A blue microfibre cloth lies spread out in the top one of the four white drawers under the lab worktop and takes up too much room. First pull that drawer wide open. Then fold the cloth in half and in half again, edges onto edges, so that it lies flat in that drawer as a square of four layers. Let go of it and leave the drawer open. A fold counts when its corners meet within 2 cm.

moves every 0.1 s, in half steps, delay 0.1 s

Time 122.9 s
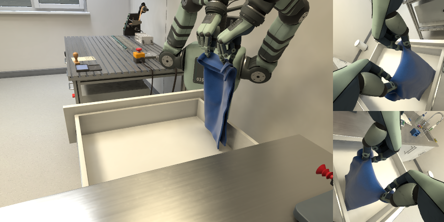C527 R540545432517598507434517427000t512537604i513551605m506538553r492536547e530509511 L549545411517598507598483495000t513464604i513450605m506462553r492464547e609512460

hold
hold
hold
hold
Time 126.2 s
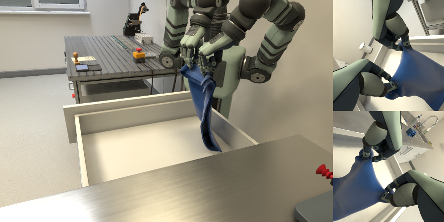C527 R524554426509600504433509426000t512537604i513551605m506538553r492536547e518508508 L534554405509600503599491495000t513464604i513449605m506462553r492464547e604517454

R437518479494500513500 L438518477494498513500
R436520478494500513500 L437518479493500515500
R437520479494500513500 L439520480493500515500
R439522480494500513500 L439522480493500515500
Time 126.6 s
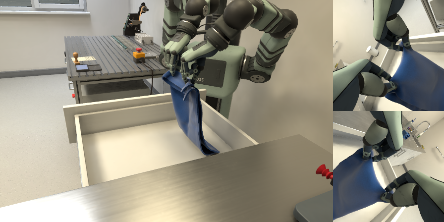C527 R511558421500600500432500426000t512537604i513551605m506538553r492536547e512509506 L520558400499600500600501495000t513464604i513449605m506462553r492464547e597522449

R441526480495500515500 L439526480494498513500
R441530480495500515500 L441530480495500515500
R443534481493500515500 L444532479495500515500
R445534481494500513500 L446534480495500515500
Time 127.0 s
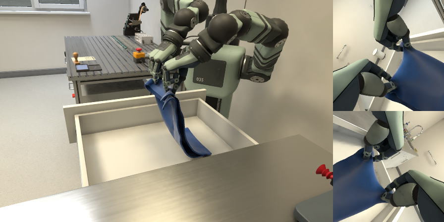C527 R498564416490599496433490426000t512537604i513551605m506538553r492536547e508510504 L507564395490599496599510495000t512464604i513449605m506462553r492464547e590529445

R447536482494500513500 L445536481493500515500
R444536483493500515500 L447538482493500515500
R447538482493500515500 L447538482493500515500
R447538482494500513500 L449538481493498515500
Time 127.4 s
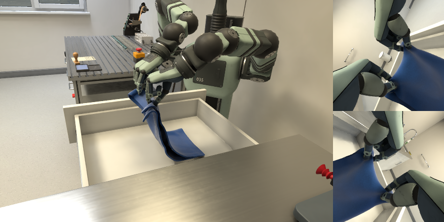C527 R486572412480598492434480427000t512537604i513551605m506538553r492536547e503513500 L495572391480598492598520494000t512463604i513449605m506462553r492464547e583537441

R449538483494500513500 L451538482494498513500
R455534485494500513500 L455534483496500513500
R464526488494500511500 L464528488496500511500
R475518492497500508500 L477520492497500509500
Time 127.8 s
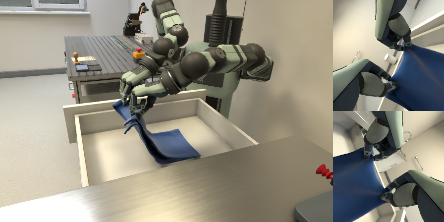C527 R476580408472595488436472428000t512537604i513551605m506538553r492536547e500516496 L485579387471595488596528493000t512463603i513449606m506462553r492464547e574548440

R488508498 L490508499
hold
hold
R501498503499500502500
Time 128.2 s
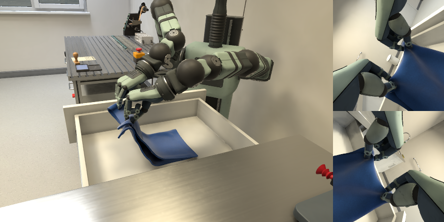C527 R473581407469594488437470428000t512537604i513551605m506538553r492536547e499518494 L482581386468594487595531493000t512463603i513449606m506462553r492464547e570553440

hold
hold
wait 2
R503498503 L505500504
L507500504
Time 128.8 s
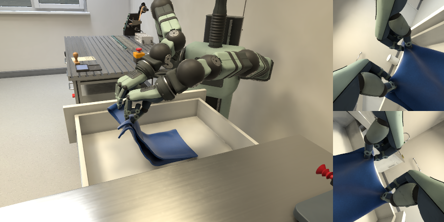C527 R473581407469594487437470428000t512537604i513551605m506538553r492536547e499518494 L482581386468594487595531493000t512463603i513449606m506462553r492464547e570553440

L507498504
hold
R501498503
hold
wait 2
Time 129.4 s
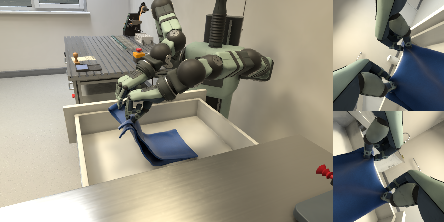C527 R473581407469594487437470428000t512537604i513551605m506538553r492536547e499518494 L483581386468594487595531493000t512463603i513449606m506462553r492464547e572552439

hold
hold
hold
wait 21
R515502507502500494500 L516504508502500494500
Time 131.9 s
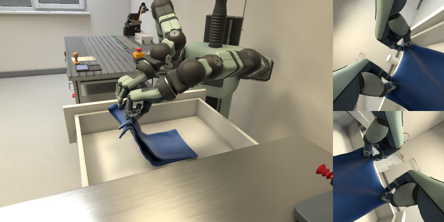C527 R473581407469594487437469428000t512537604i513551605m506538553r492536547e499518494 L483581386468594487595531493000t512463603i513449606m506462553r492464547e572552439

R530508512504500489500 L531510515504500489500
R547516518506500481500 L548518520506498481500
R558528522508500475500 L557528524508498475500
R560544522511500474500e482512490 L559544524511500474500
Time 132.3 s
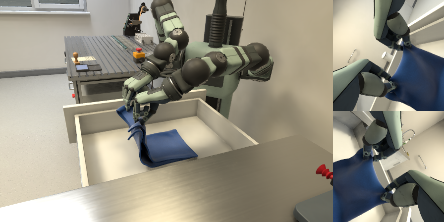C527 R480584409478597491435478428000t512537604i513551605m506538553r492536547e499517495 L490584388478597490598521495000t512463603i513449606m506462553r492464547e577547439

R558560522511500474500 L558558522511502474500
R551560517509500480500 L552560520509502480500
R543556517507500485500 L545554517507500485500e523504489
R539550515504500489500 L539550515504500489500e521508488
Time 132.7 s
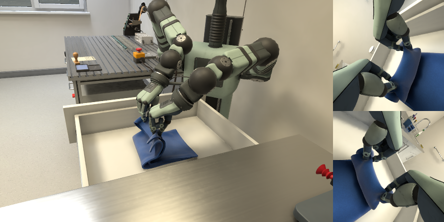C527 R492596413494600497432494427000t512537604i513551605m506538553r492536547e496519493 L502596392494600497600506495000t512463604i513449605m506462553r492464547e583543438

R533548513503500491500 L533548515503500491500e518510489
R526540511 L525540513
R518530508501498496500 L518528508501500496500
R511514506 L511514506
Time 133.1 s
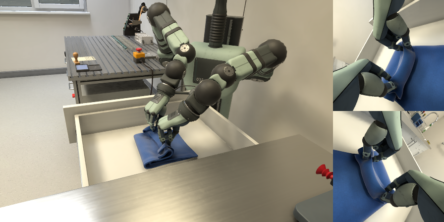C527 R499605415499600499432499427000t512537604i513551605m506538553r492536547e496522490 L508606394499600499600501496000t512464604i513449605m506462553r492464547e588543436

R503504503501500498500 L505504504501500498500
hold
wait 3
L499498502
L497498501
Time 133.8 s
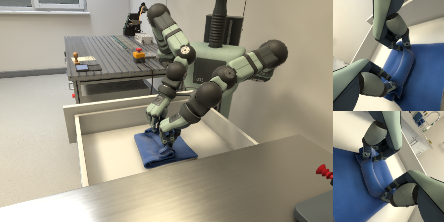C527 R500607415500600500432500426000t512537604i513551605m506538553r492536547e496523489 L509607395500600500600500496000t512464604i513449605m506462553r492464547e589544435

hold
hold
hold
R503500505 L506498506
R503500509 L511498512
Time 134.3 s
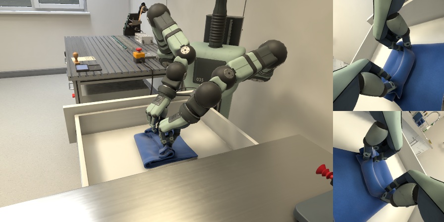C527 R500607415500600500432500426000t512537604i513551605m506538553r492536547e496523489 L509607395500600500600500496000t512464604i513449605m506462553r492464547e588544435

R505502510 L515500513
R505502510 L513500513
hold
L503498505
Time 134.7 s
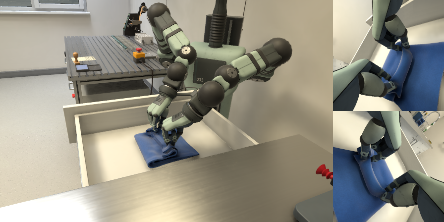C527 R500607417500600500432500426000t512537604i513551605m506538553r492536547e496523490 L511607397500600500600500496000t512464604i513449605m506462553r492464547e592542435

hold
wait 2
R499484502 L499484502
R497470503 L497470503
R497462503 L499462504
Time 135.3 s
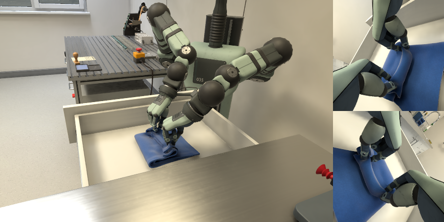C527 R500606417500600500432500426000t512537604i513551605m506538553r492536547e496522490 L511606397500600500600500496000t512464604i513449605m506462553r492464547e592541435

R497464503 L501464504
R497468503 L503468505
R499474502 L504476506
R499484502 L503486503
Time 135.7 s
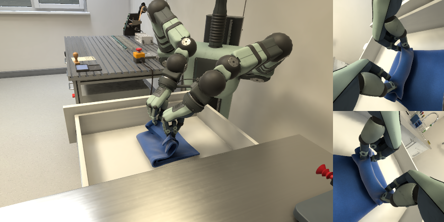C527 R500599417500600500432500426000t512537604i513551605m506538553r492536547e496519493 L511599397500600500600500496000t512464604i513449605m506462553r492464547e592538437

L501494503
hold
hold
L501498503
hold
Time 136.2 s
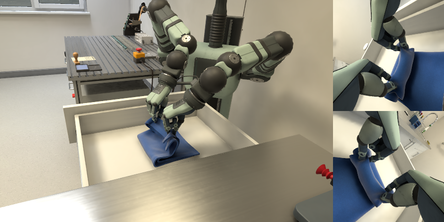C527 R499597417501600500432500426000t512537604i513551605m506538553r492536547e496519494 L511597398500600500600500496000t512464604i513449605m506462553r492464547e592537438

R503506503 L503504503
R505518504 L505518504
R507528504 L507528504
R507532504 L509532505
R507532504 L508530507
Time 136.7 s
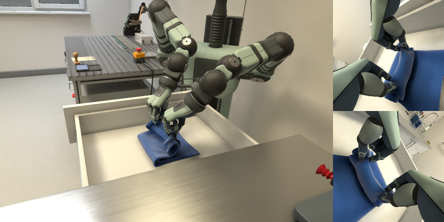C527 R500601418500600500432500426000t512537604i513551605m506538553r492536547e496520493 L512601398500600500600500496000t512464604i513449605m506462553r492464547e593538437

R507528504 L509528505
R505522504 L507522504
hold
R501502503
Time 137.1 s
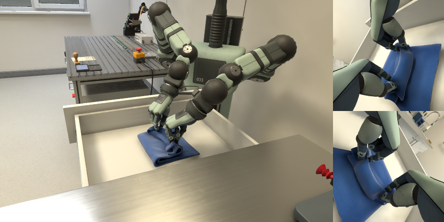C527 R502607418500600500432500426000t512537604i513551605m506538553r492536547e496522490 L514607399500600500600500496000t512464604i513449605m506462553r492464547e595540436

hold
hold
R492486497499500502500 L490486499499500502500
R483472494498500506500 L479472493499500504500
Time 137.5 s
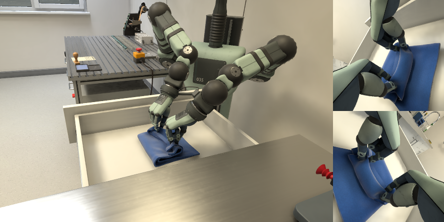C527 R502607418500600500432500426000t512537604i513551605m506538553r492536547e496522490 L514607399500600500600500496000t512464604i513449605m506462553r492464547e595540435

R470458490497500508500 L468458489496500507500
R462450487497500509500 L461450485495500509500
R453446482496500511500 L449446481496500511500
R448446480496500513500 L444448479496500513500
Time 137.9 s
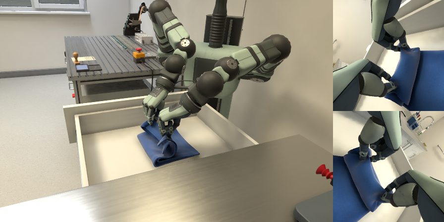C527 R495598415494600498432494427000t512537604i513551605m506538553r492536547e497520492 L506598395495600497600505496000t512463604i513449605m506462553r492464547e591540437

R448454480494500513500 L446454480494500513500
R455460483494500513500 L453462482494500513500
R468470489495500509500 L467470487497500509500
R481480494498500506500 L479482493498500506500
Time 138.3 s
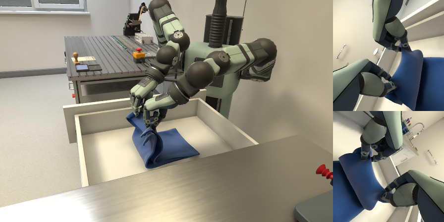C527 R484589411486599494433486427000t512537604i513551605m506538553r492536547e497518494 L495589391486599494599514495000t512463604i513449605m506462553r492464547e582543438

R496494501499500502500 L496494501499500502500
R511508506501500496500 L513508506501500496500
R526520511503500491500 L528518511503500491500
R533528515506500487500 L535526516504500487500
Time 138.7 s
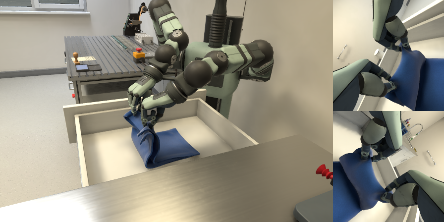C527 R484589411486599494433487427000t512537604i513551605m506538553r492536547e497518495 L495589391487599495599513495000t512463604i513449605m506462553r492464547e579545439

R535532516507500485500 L539530517505500485500
R535530516505500485500 L536530518507500485500
R529524514504500487500 L531526515506500487500
R521518511503500491500 L523518512503500491500
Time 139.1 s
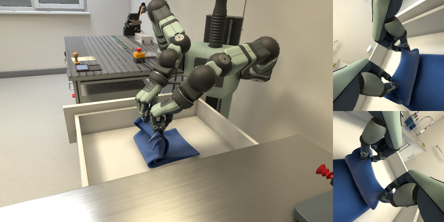C527 R491595414496600498432496427000t512537604i513551605m506538553r492536547e495519494 L502595394497600499600503495000t512463604i513449605m506462553r492464547e583542438

R512510508502500494500 L514508509
L507502504501500498500
hold
hold
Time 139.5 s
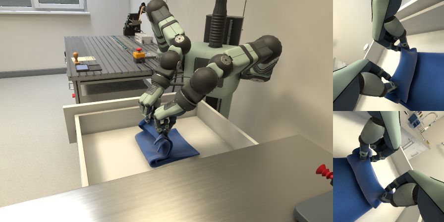C527 R494597415500600500432500426000t512537604i513551605m506538553r492536547e494520494 L505597395500600500600500495000t512464604i513449605m506462553r492464547e585541438

hold
R508510503 L509510505
R515520505 L518522510
R520530509 L524530510
R522532510 L522532510
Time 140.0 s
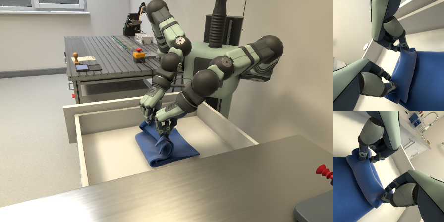C527 R495600415500600500432500427000t512537604i513551605m506538553r492536547e495520493 L506600396500600500600500495000t512464604i513449605m506462553r492464547e587541437

R518532508 L518530508
R516528510 L516528510e515514488
R509516505 L508516507
R503506503 L503506503
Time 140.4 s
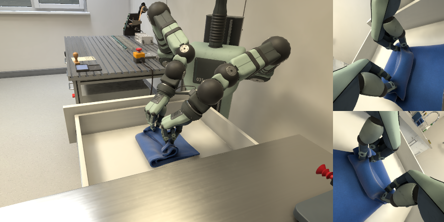C527 R499606417500600500432500426000t512537604i513551605m506538553r492536547e496522490 L510606397500600500600500495000t512464604i513449605m506462553r492464547e591541436

hold
hold
L501498503
hold
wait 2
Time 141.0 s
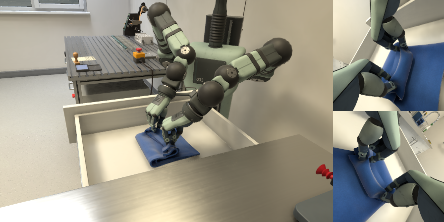C527 R499607417500600500432500426000t512537604i513551605m506538553r492536547e496522490 L511607397500600500600500495000t512464604i513449605m506462553r492464547e592542435

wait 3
R503500503 L503498503
R518500510 L518498510
R539500517e512500496 L537498517
R555498525 L554498522
R563500527 L563498527
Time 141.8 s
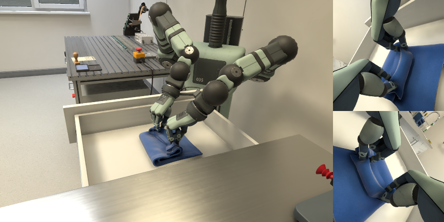C527 R504607419500600500432500426000t512537604i513551605m506538553r492536547e498522490 L515607399500600500600500495000t512464604i513449605m506462553r492464547e596540435

R564500528502498501500 L564498530
R563500527 L561498527
R551498524 L549498523
R536500518 L537500517
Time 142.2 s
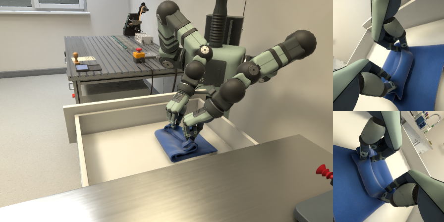C527 R517607424500600501433500426000t512537604i513551605m506538553r492536547e505521490 L528607404500600500600500496000t512464604i513449605m506462553r492464547e609536436

R518500510 L520498511
hold
hold
hold
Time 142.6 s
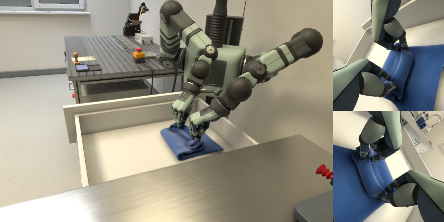C527 R521607426500600501433500426000t512537604i513551605m506538553r492536547e508520490 L532607406500600500600500495000t512464604i513449605m506462553r492464547e614534437

hold
R492482499 L490484499
R481466494498500499500 L477466492
R466448489 L462448487
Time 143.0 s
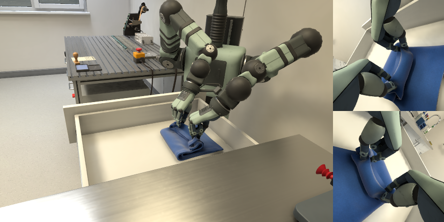C527 R520605425500600501433500426000t512537604i513551605m506538553r492536547e507520490 L531605405500600500600500496000t512464604i513449605m506462553r492464547e614534437

R453438484497502501500 L449438483497500501500
R440432478496502505500 L437434475496500505500
R429438472495500509500 L425440471495500509500
R420460469496500511500 L416460467494498513500
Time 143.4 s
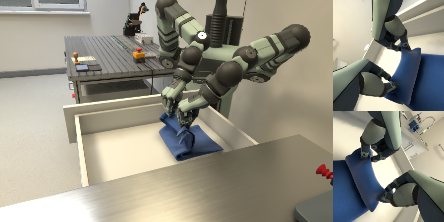C527 R510593421498600498432497426000t512537604i513551605m506538553r492536547e503516496 L520593401498600499600502495000t512463604i513449605m506462553r492464547e605532439

R416482467495500515500 L410484466495498515500
R422510469493500515500 L417510466495500515500
R431530473493500515500 L428530469493500515500
R442542478494500513500 L443540476494500513500
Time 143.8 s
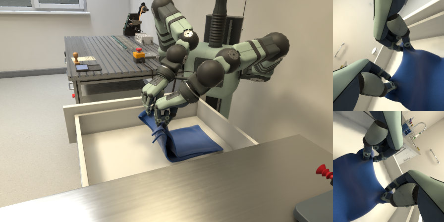C527 R492591414488599495433488427000t512537604i513551605m506538553r492536547e500517495 L502591393488599495599512495000t512463604i513449605m506462553r492464547e590538438

R453542482494500511500 L453544482494500511500
R461544485496500507500 L460546487495500509500
R465546486498500506500 L464546488497498508500
R470544490498500506500 L472544489498498506500
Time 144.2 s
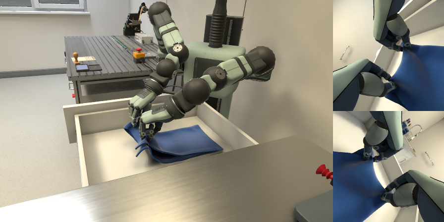C527 R482600410482598492434482427000t512537604i513551605m506538553r492536547e497522490 L491600389481598492598518495000t512463604i513449605m506462553r492464547e581549436

R477540492 L477540492
R483532494497500503500 L483532494497500503500
R484526497t507534478i508466479 L486526497t506467479i508535478
R492514499t504522488i505476488m500500502r500500502 L492514497t504479488i505525487m500500502r500500502
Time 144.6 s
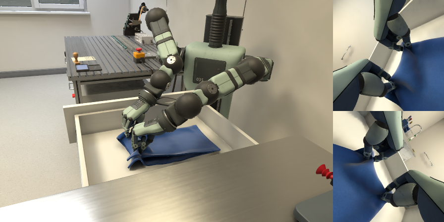C527 R477608408479597491434479427000t512537604i513551605m506538553r492536547e495527486 L486608387479597491598521495000t512463604i513449605m506462553r492464547e575558436

R497504501499500502500t502494499i501499498m500499504r500498505 L499506502499500502500t501507500i501501498m499501504r500502505
Rt501473501i500517500m500498507r500499506 Lt500527501i500483500m499502507r500501505
Rt501470500i500521500m499499507r500500506 Lt500530501i499479500m500501507r500501505
Rt500472499i499521500r500499505 Lt500526500i499479500m500500505r500501505
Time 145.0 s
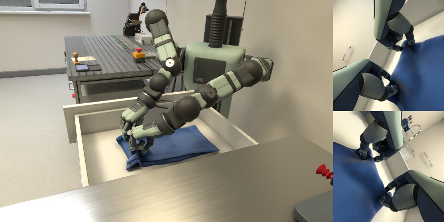C527 R476610408478597491435478428011t513524605i513558605m506536558r492534552e494528485 L485610387478597490597522495011t513477605i513442605m505464558r492466552e574560436

Rt500488499i500508500m500500503r500499503 Lt500511500i500492500m500499503
Rt500498500i500501500m500500502 Lt500502500i500499500
Lm500500501
hold
Ri500499500
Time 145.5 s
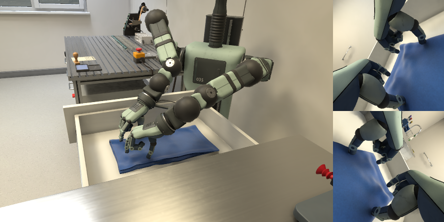C527 R476610407478597491435478428034t513507604i513571605m505536562r492534555e494528485 L485610387478597490597522495034t513493605i513429605m505463562r492467556e574560436

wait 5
L503498503
hold
hold
hold
R503476503 L505476504
R511456506t500501500i500499500 L513456506i500502500
R537446517501500496500t500504500i500495500e506476521 L537446517501500496500t500498500i500503500
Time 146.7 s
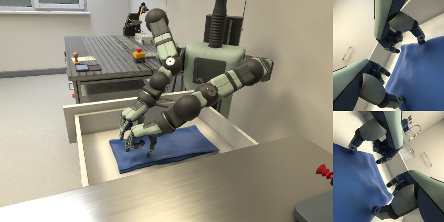C527 R477607407478597491435478427033t513508605i513571605m505536562r492534555e494527486 L486607387478597490597522495034t513493605i513429605m505463562r492467556e574559436

R563454527503500492500t500501500i500498500e514474522 L565454526505500491500t501489499i501512499m500500498r500500498
R583470534504500489500t500503500i500496500 L585466531506500489500t500499500i500502500m500501500r500500499
R593484538506500487500t501511499i501489499m500500498r500500498 L594484534506502487500t500497500i500504500m500500501e582450494
R596496541506500487500t500502500i500499500m500501500r500501500 L598496535506502487500t499502500i499497500m500500501r500500501e581458498
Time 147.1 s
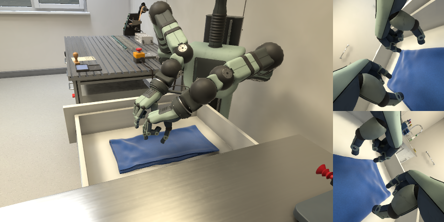C527 R490599413484598493434484427029t513510605i513567605m505536562r492534555e498521490 L500599392484598493599516496025t513487605i513436605m505464562r492467555e586546435

R595500543506500487500t500506500i500494500m500500499r500500499 L597500533504502487500t500499500i500499500e577464503
R595504543506500487500t499497500i499504500m500500501r500500501 L596504534504500487500e574470506
R593508542506500489500t499499500 L594508534506500487500t500498500i500501500
R590512539504500489500i500503500 L592510533506500487500t500496500i500504500
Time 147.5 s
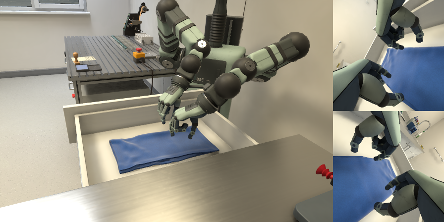C527 R511600422493600497432493427022t513515604i513563605m505537562r492534555e504518493 L520600398492600497600507496026t513488605i513434605m505464562r492467556e604537435

R581514536504500489500 L585512529504500489500t500499500i500501500
R562510529 L564510524503500491500
R544508521504500495500 L543508517
R521504511 L522504510501502496500
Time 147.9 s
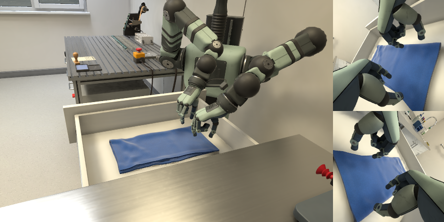C527 R527602428499600499432499427024t512514604i513565605m505536562r492534555e511518492 L536602403499600500600501496023t513486605i513436605m505464562r492467556e617533438

hold
R499498504
L497498503
hold
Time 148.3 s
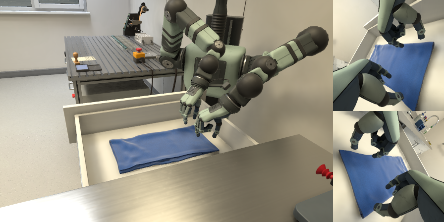C527 R528603429500600500432500426024t512514604i513565605m505536562r492534555e512518492 L538603404500600500600500495024t513486605i513436605m505464562r492467556e619533439

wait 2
L497498503
hold
L497498501
R499498502
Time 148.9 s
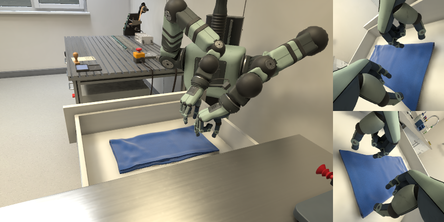C527 R528603429500600500432500426024t512514604i513565605m505536562r492534555e512518492 L538603404500600500600500495024t513486605i513436605m505464562r492467556e619533439

hold
R499508502 L499510504
R499528502498498499500 L497528503500498500500
R500544500 L496542501
R500546500 L496546501
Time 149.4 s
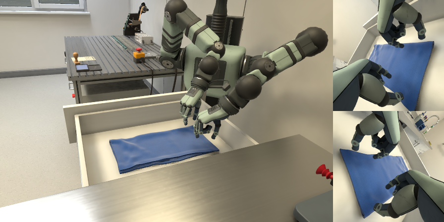C527 R528605429500600500433500426024t512514604i513565605m505536562r492534555e512519491 L538605404500600500600500496024t513486605i513436605m505464562r492467556e618534438

R499534502 L497536501
R499520502 L499522504
R499510502 L499510504
R499508504 L499508504
